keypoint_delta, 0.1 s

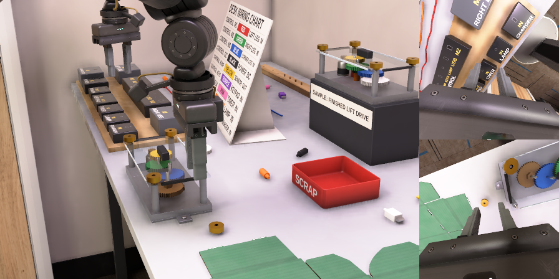R -34 357 840, 0 100 0, -25 0 97, 38. L -240 318 1390, 0 100 0, -81 0 -59, 35. Base. Camera 1272, -1 35 94, 100 3 0

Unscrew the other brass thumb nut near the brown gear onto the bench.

R486498507478500498521500500 L500500500 B500500500
